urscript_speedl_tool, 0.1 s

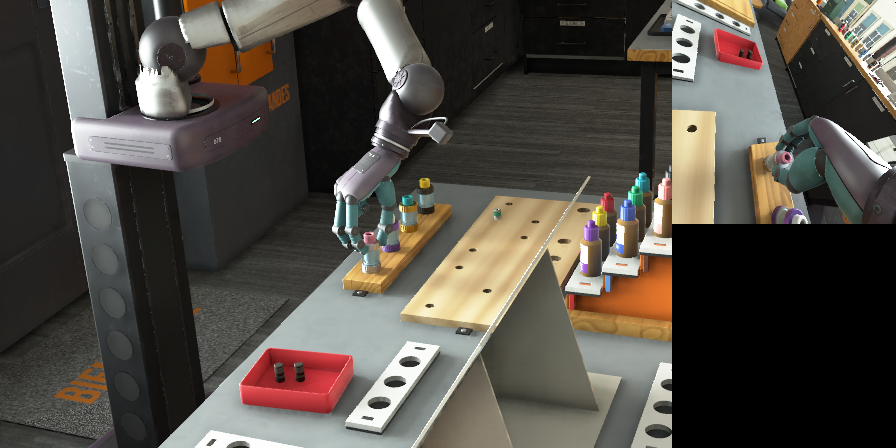R -1 667 1542, 3 100 -1, -89 3 -46, 21, tips 15 30 124, 24 64 125, 6 66 125, -10 43 56, -22 41 51. Base. Camera 733, -3 38 92, 100 8 0

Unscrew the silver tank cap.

speedl(in_tool([-0.006, 0.004, 0.008, 0.07, -0.03, -2.05]), a=5)
rq_move(240)
set_thumb([0.000, 0.000, 0.000])
set_index([0.000, 0.000, 0.000])
set_middle([0.000, 0.000, 0.000])
set_ring([0.000, 0.000, 0.000])
set_little([0.000, 0.000, 0.000])
set_base([0.000, 0.000, 0.00])
